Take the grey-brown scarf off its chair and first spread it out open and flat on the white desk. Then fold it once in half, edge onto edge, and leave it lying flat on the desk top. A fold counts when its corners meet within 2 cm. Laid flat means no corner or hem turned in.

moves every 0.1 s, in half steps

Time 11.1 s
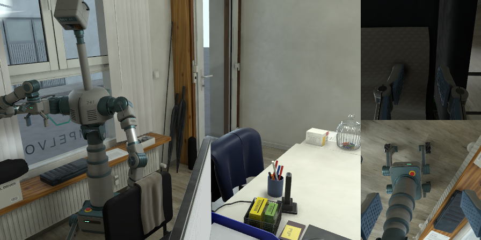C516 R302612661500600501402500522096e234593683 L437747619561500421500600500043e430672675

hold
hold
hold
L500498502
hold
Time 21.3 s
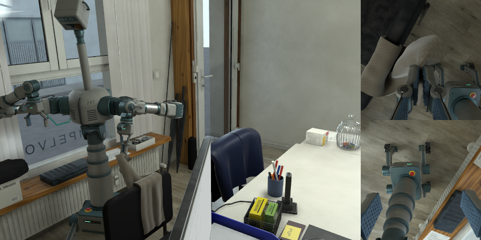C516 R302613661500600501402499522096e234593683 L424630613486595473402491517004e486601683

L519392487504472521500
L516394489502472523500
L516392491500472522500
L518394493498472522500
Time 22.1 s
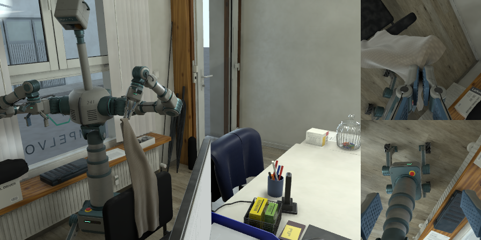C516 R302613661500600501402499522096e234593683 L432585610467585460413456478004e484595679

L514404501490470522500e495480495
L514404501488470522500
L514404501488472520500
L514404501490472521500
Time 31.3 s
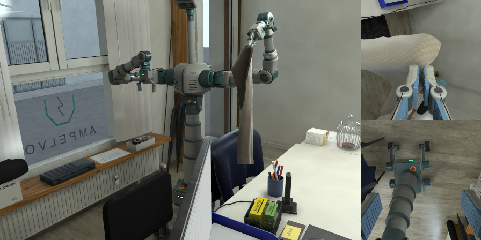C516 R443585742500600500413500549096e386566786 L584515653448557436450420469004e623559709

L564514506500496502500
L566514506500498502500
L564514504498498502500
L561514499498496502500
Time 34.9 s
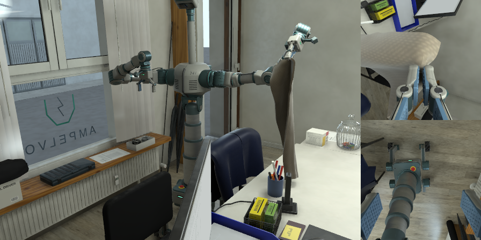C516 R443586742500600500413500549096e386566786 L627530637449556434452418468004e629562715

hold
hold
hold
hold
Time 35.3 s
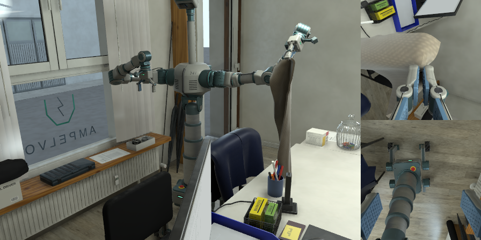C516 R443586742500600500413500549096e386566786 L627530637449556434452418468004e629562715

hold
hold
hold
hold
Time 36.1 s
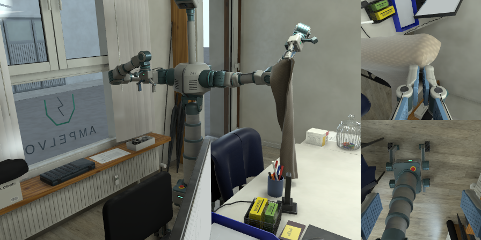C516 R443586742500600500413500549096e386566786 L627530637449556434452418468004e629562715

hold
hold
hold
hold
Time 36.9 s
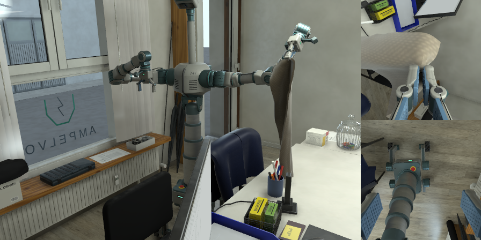C516 R443586742500600500413500549096e386566786 L627530637449556434452418468004e629562715

hold
hold
hold
hold
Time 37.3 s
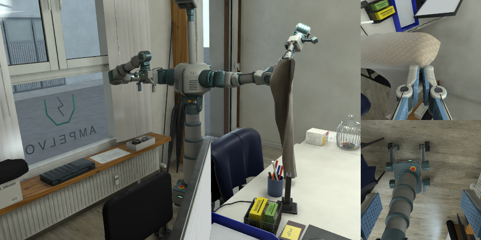C516 R443586742500600500413500549096e386566786 L627530637449556434452418468004e629562715

hold
hold
hold
hold
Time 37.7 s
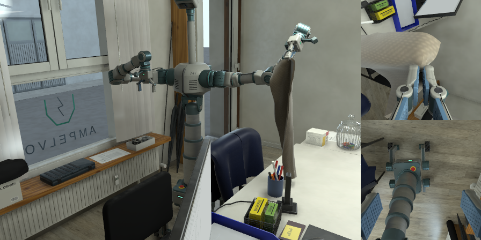C516 R443586742500600500413500549096e386566786 L627530637449556434452418468004e629562715

hold
hold
hold
hold
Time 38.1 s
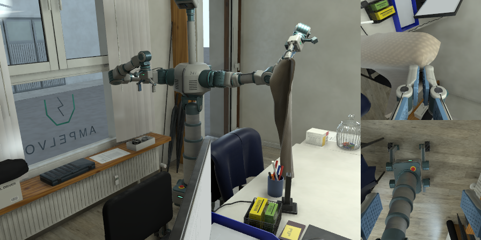C516 R443586742500600500413500549096e386566786 L627530637449556434452418468004e629562715

hold
hold
hold
hold
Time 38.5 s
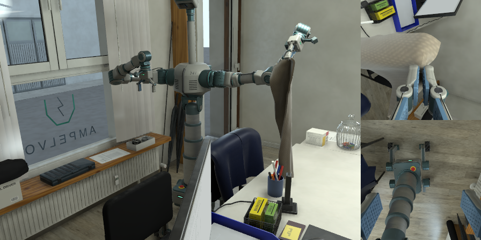C516 R443586742500600500413500549096e386566786 L627530637449556434452418468004e629562715

hold
hold
hold
hold
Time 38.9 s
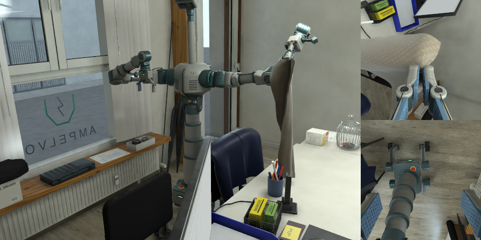C516 R443586742500600500413500549096e386566786 L627530637449556434452418468004e629562715

hold
hold
hold
hold
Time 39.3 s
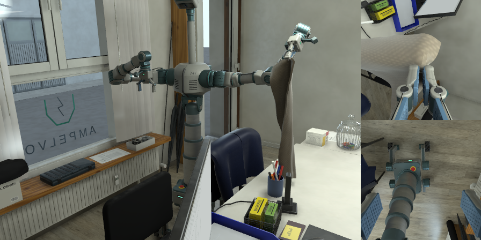C516 R443586742500600500413500549096e386566786 L627530637449556434452418468004e629562715

hold
hold
hold
hold
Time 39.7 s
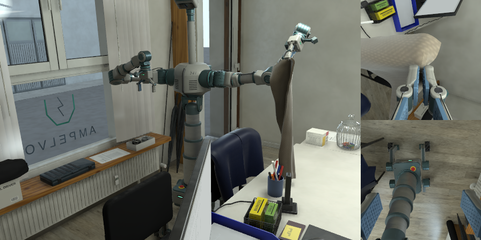C516 R443586742500600500413500549096e386566786 L627530637449556434452418468004e629562715

hold
hold
hold
hold
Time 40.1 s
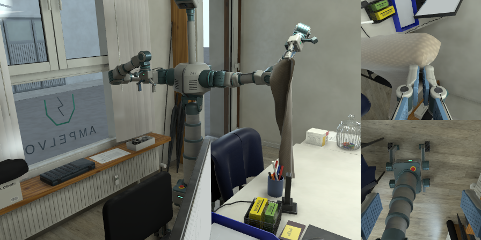C516 R443586742500600500413500549096e386566786 L627530637449556434452418468004e629562715

hold
hold
hold
hold
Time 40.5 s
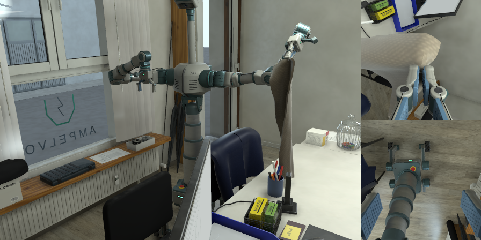C516 R443586742500600500413500549096e386566786 L627530637449556434452418468004e629562715

hold
hold
hold
hold
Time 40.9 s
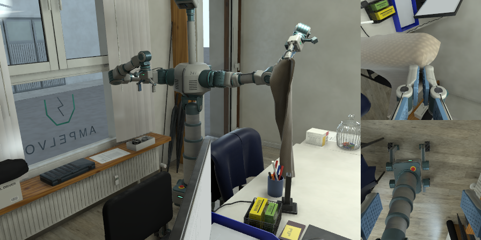C516 R443586742500600500413500549096e386566786 L627530637449556434452418468004e629562715

hold
hold
hold
hold
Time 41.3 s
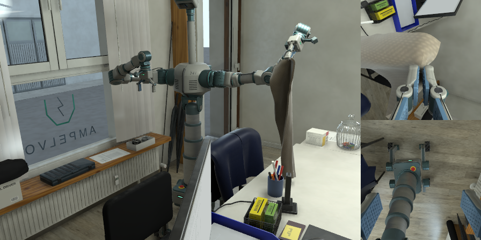C516 R443586742500600500413500549096e386566786 L627530637449556434452418468004e629562715

hold
hold
hold
hold
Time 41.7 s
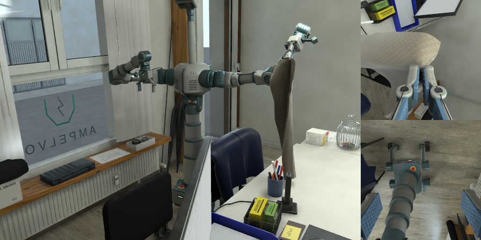C516 R443586742500600500413500549096e386566786 L627530637449556434452418468004e629562715

hold
hold
hold
hold
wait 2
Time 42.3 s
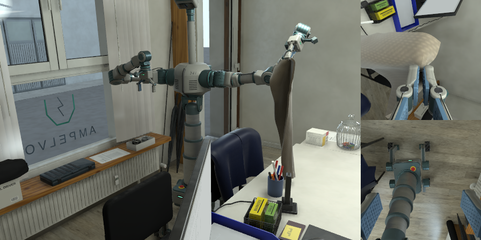C516 R443586742500600500413500549096e386566786 L627530637449556434452418468004e629562715

hold
hold
hold
hold
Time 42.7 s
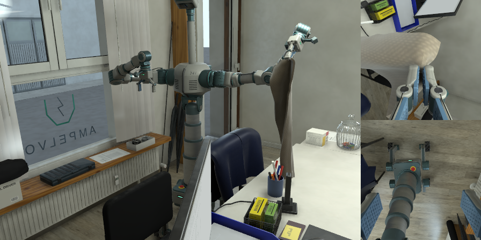C516 R443586742500600500413500549096e386566786 L627530637449556434452418468004e629562715

hold
hold
hold
hold
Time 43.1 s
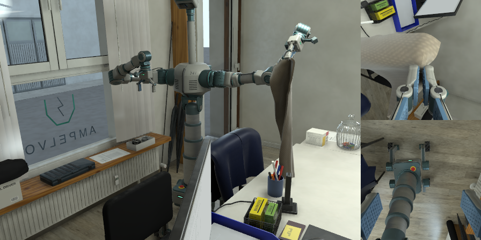C516 R443586742500600500413500549096e386566786 L627530637449556434452418468004e629562715

hold
hold
hold
hold
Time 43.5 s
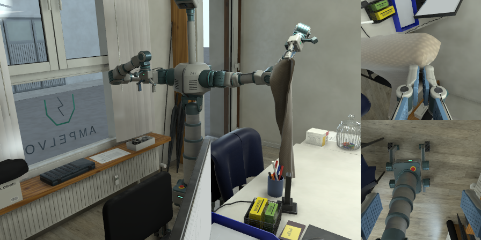C516 R443586742500600500413500549096e386566786 L627530637449556434452418468004e629562715

hold
hold
hold
hold
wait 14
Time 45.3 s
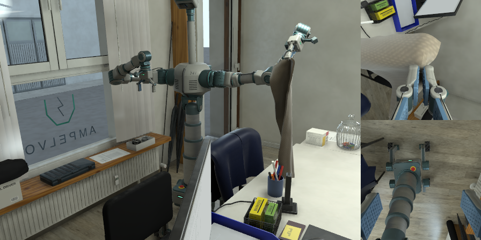C516 R443586742500600500413500549096e386566786 L627530637449556434452418468004e629562715

hold
hold
L497496504500488500500
L497496506500476500500
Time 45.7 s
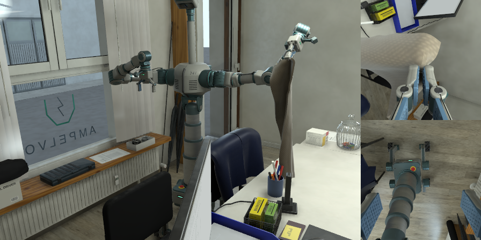C516 R443586742500600500413500549096e386566786 L627530637452556433454418466004e630563716

L495496507498472500500
L494498509498470500500
L495498507500472502500
L495498505500472502500
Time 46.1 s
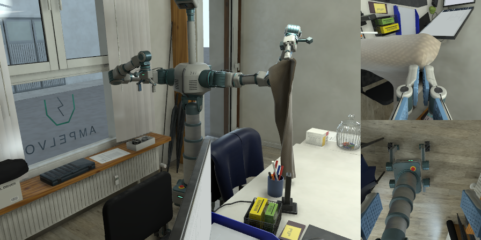C516 R443585742500600500413500549096e386566786 L626530638468555423462418457004e635566722

L495498505500472500500
L495498505498472500500
L495498505498472500500
L495496505500472500500
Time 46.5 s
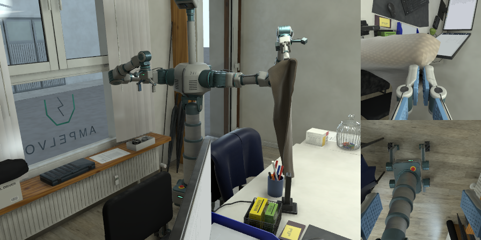C516 R443586742500600500413500549096e386566786 L625530638485555418472418450004e637567726

L495496505500472500500
L493498503500472500500
L495498503500472500500
L495498503500472500500
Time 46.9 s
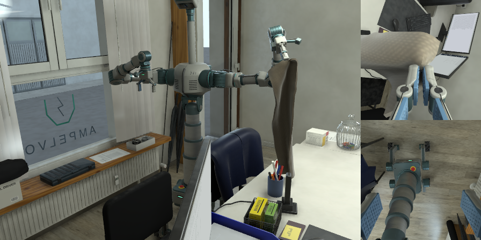C516 R443586742500600500413500549096e386566786 L624531638503555417484418445004e636567725

L495498503500472500500
L495498503500474500500
L495498503498484500500
L497496504
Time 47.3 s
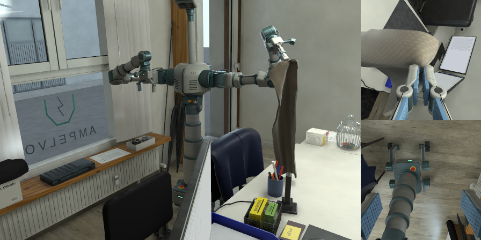C516 R443586742500600500413500549096e386566786 L623531638517555418494418443004e635567722

L501496504500498500500
hold
hold
hold
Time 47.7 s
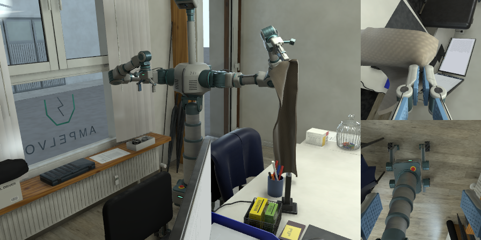C516 R443586742500600500413500549096e386566786 L623531638518555419495418443004e635567722

hold
hold
hold
hold
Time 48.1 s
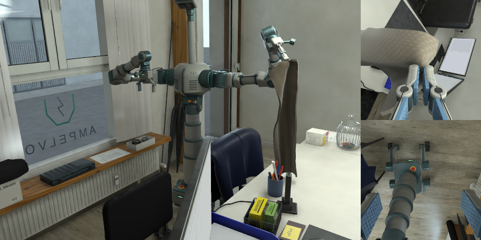C516 R443586742500600500413500549096e386566786 L623531638518555419495418443004e635567722

hold
hold
hold
hold
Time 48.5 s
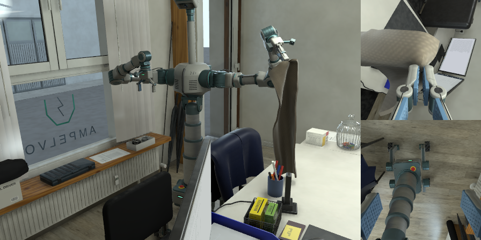C516 R443586742500600500413500549096e386566786 L623531638518555419495418443004e635567722

hold
hold
hold
hold
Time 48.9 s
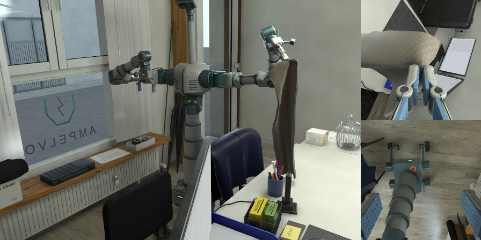C516 R443586742500600500413500549096e386566786 L623531638518555419495418443004e635567722

hold
hold
hold
hold
